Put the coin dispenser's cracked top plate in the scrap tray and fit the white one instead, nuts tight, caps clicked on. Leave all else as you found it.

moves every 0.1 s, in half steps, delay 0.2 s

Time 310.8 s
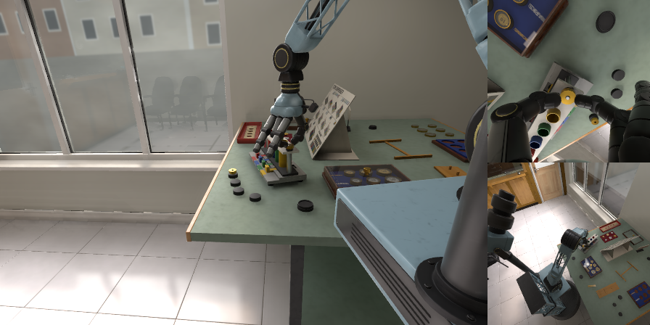C522 R535576471499600499408499461022t500475658i530618663m500520660r470620661e584427402

R501502503500594500500i500496503m500490496r500498501
R501502503500594500500t500507497i500497502m500490496r500499501
R502502501500590500500i500497502m500489495r500494504
R502502501500560500500
Rt500508496i500497502m500487494r500497502
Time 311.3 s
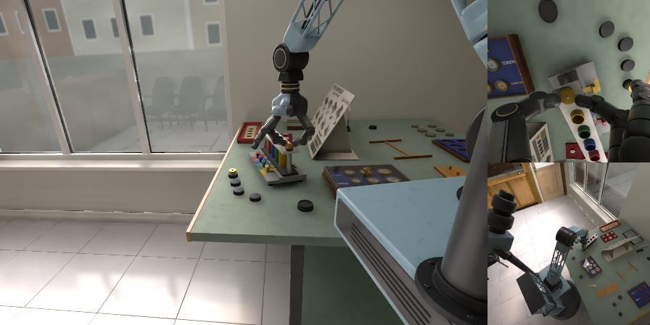C522 R535576471499600500411499547021t500475658i530612667m500520660r470616664e575426398

R502502501500504500500t500509496m500487494r500496502
Ri500497502m500486493r500496502
Rt500508496m500487494
R500502500500498500500t500503499i500499500m500495498r500501499
R500502500500496500500t500499500i500501499m500500501r500504498
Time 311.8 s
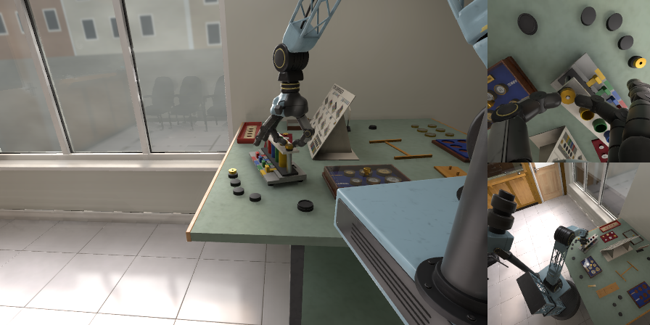C522 R535576471499600500417499556021t500475658i530608669m500520660r470608669e574426398

R500502500500496500500i500502499m500501500
R500502500500494500500t500499500
R501502498500464500500t500498500m500502500
R501502498500428500500t500497500m500503500e516502508
R501502498500412500500t500495500m500504500
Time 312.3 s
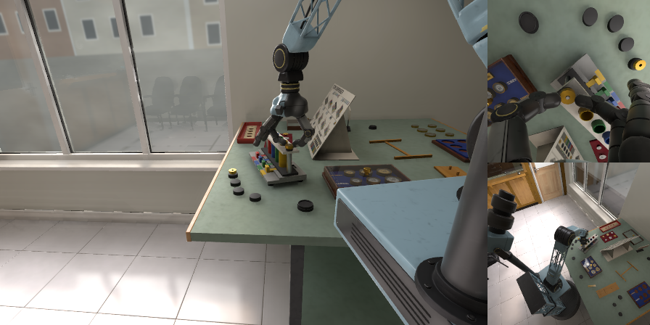C522 R535576471499600500411499545023t500474658i530610668m500521660r470612667e575426398

R501500498500408500500t500497500m500504500
R500498500500408500500t500499500i500503498r500503498
R500498500500408500500t500501500i500509494r500508494
R500500500500408500500i500511492r500510493
R501500498500408500500i500510492r500508493
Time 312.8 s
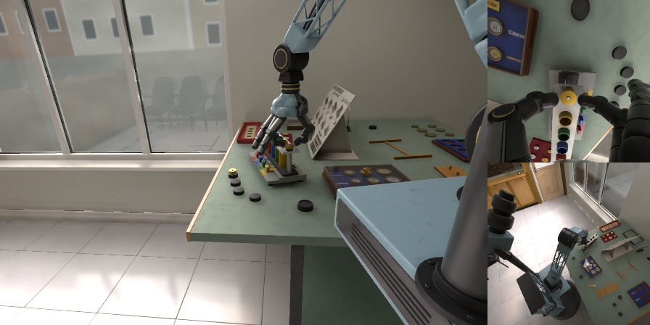C522 R535577471500600500412500452031t500471658i530616665m500526660r470617664e583427402

R503498499500408500500i500506494r500505495
R503500499500410500500i500504496r500504497
R500500500500440500500
R500500500500478500500i500502499
hold
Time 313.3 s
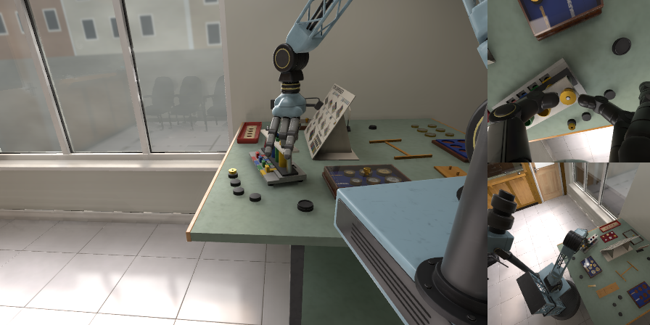C522 R535577471500600500464500407030t500472658i530623658m500526660r470625657e592429406

hold
Rt500501500m500499500
R500500500499502502500t500505500m500495500
R500500500499504502500
R502500501500504500500t500504500m500495500
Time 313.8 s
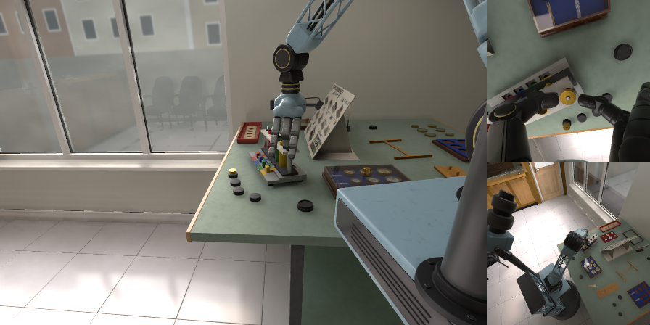C522 R535576470500600499464499407028t500473658i530625657m500525660r470625657e592429406

Rt500503500m500495500
R500500500500508500500t500500499m500496498
R500500500500542500500t500501498i500498502m500495497r500498502
R500500500500576500500t500503498i500497503m500494497r500497503
R497500501500590500500i500497503r500496503
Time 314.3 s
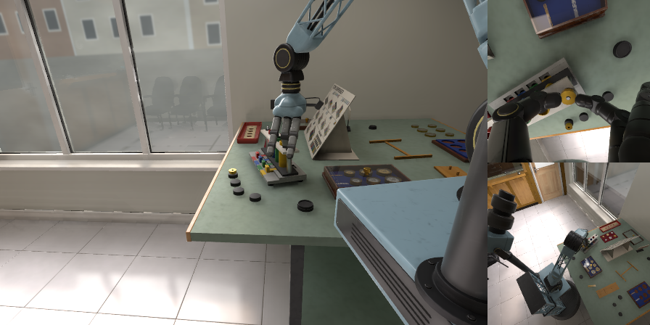C522 R535576470500600499451499413022t500476658i530624657m500521660r470624657e590428405

R499502502500592500500i500497503m500493498r500497503
R500502500500592500500t500505498i500497502r500497502
R502500501500592500500i500497502m500492497r500495504
R502502501500592500500t500506497i500497502
R501502503500592500500i500494504m500490496r500494504
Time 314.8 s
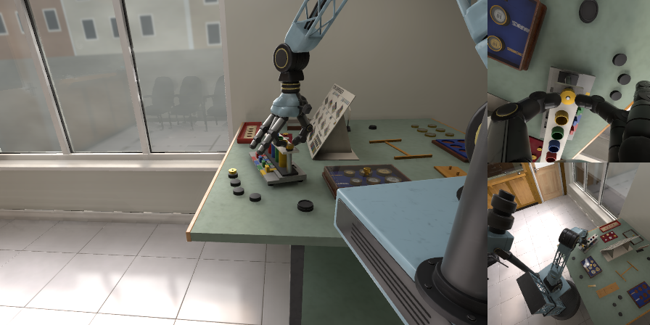C522 R535576471499600500402499482022t500475658i530619662m500521660r470618662e581426401

R502502501498592499500t500506497i500493505
R502502501498586499500t500507497i500494504m500489495r500496503
R502502501501554498500i500496503m500488494r500497502
R500502500
R500502500500502500500t500508496i500497502m500487494r500496502
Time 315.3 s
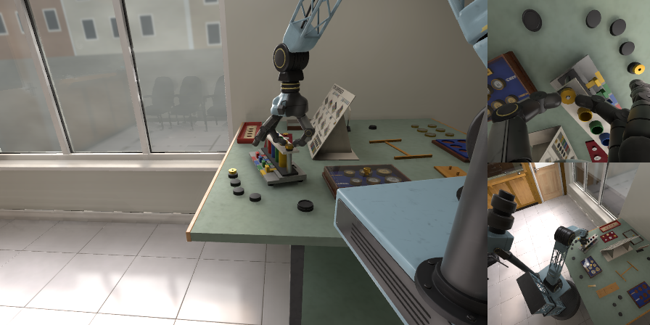C522 R535576471499600500416499555021t500476658i530611667m500520660r470612667e574426398

Ri500497502m500486493r500497502
Rt500507497m500489495
R500502500500498500500t500502499i500501500m500496499r500501500
R500502500500496500500t500499500i500502499m500501500r500502499
R500502500500496500500
R500502500500490500500t500499500m500502500
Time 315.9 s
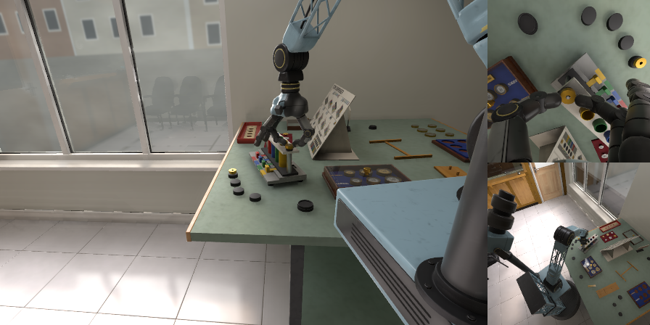C522 R535576471499600500416499555021t500476658i530610669m500520660r470609669e574426398

R498500499500458500500t500498500
R499500497500424500500t500496500m500504500
R501500498500410500500t500495500
R500502500500408500500t500497500i500504497m500503500r500504497
R500500500500408500500t500499500i500509493r500509493
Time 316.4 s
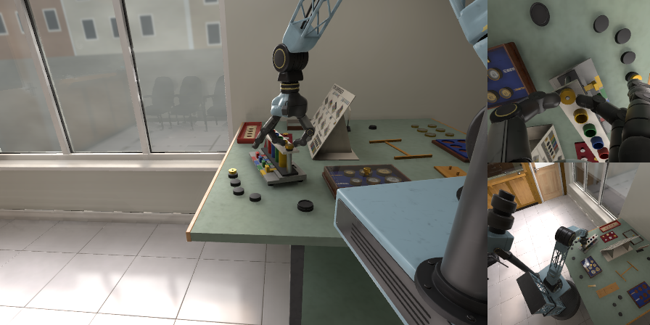C522 R535576471500600500400500509028t500472658i530610669m500524660r470610669e579426400

R501500498500406500500t500501500i500511491r500511492
R503500499500406500500i500510492r500510492e529504514
R503500499500408500500r500506495
R500500500499408502500i500504497r500503497
R501500498499416502500r500502498
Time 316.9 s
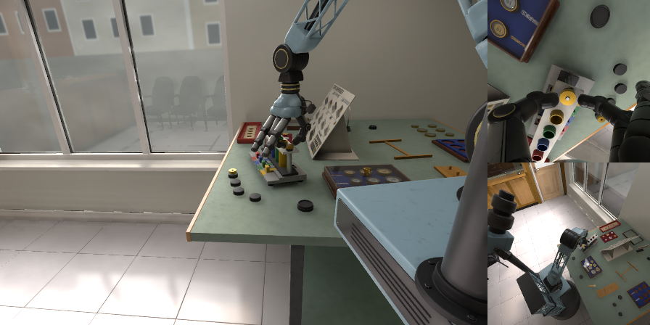C522 R535577471500600500425500434030t500472658i530622659m500525660r470622660e587427404

R502500501500448500500
hold
hold
hold
Rt500502500m500498500
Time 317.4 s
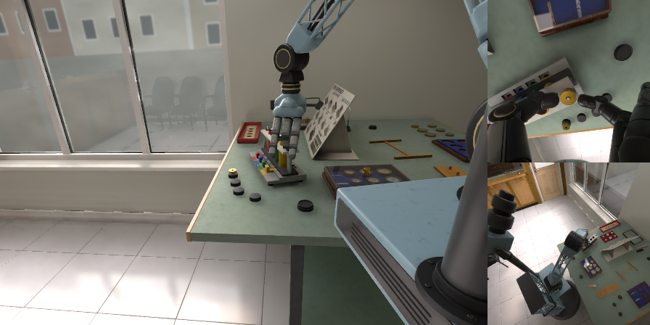C522 R535577471500600500466500406030t500472658i530625657m500525660r470624657e592429407

R498500499500502500500t500505500m500495500
R499500497500504500500
R501500498500504500500t500504500m500495500
Rt500498500m500495500
R500500500500510500500t500499500m500499500
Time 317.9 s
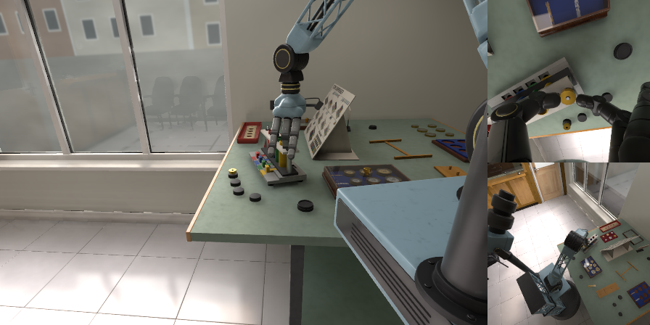C522 R535577470500600500463500407023t500475658i530625657m500521660r470624657e592429406

R500500500500542500500t500502498i500498502m500495497r500498502
R500500500500574500500i500497503r500495504
R499500502500590500500t500504499m500495498r500495505
R499502502500592500500i500497502m500494498r500495504
R499502502500592500500i500498502r500495504
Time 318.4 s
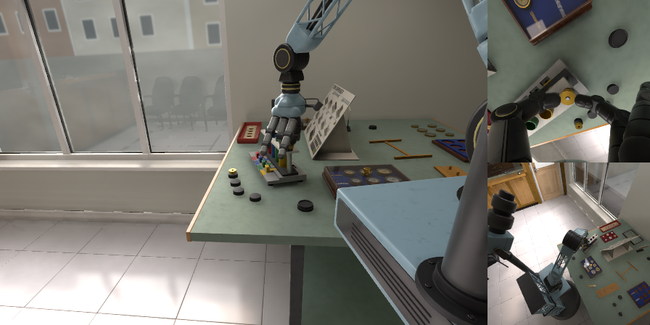C522 R535576470499600500424499435022t500475658i530622659m500520659r470621660e587427404

R500500500500592500500t500504499i500497502m500493498r500498501
R502502501498592499500t500505498i500495504m500492497
R501502503498592499500r500505496
R501502503500592500500t500505497i500495504m500491496
R502502501500586500500
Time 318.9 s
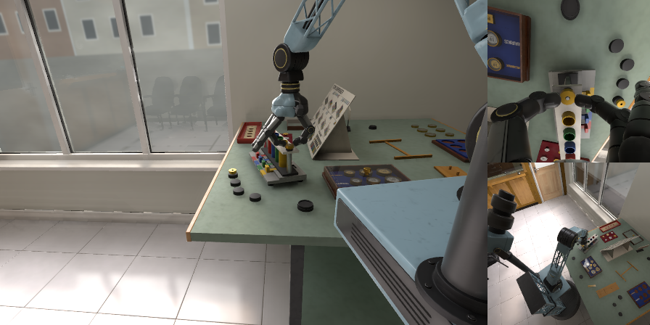C522 R535576471499600500401500517021t500475658i530616664m500520660r470613667e578426400

R501502498500554500500t500507496i500497502m500489495r500503497
hold
Rt500508496i500498501m500488494r500503498
Rt500509496i500497502m500487494r500503497
Rt500507497m500490496r500503498
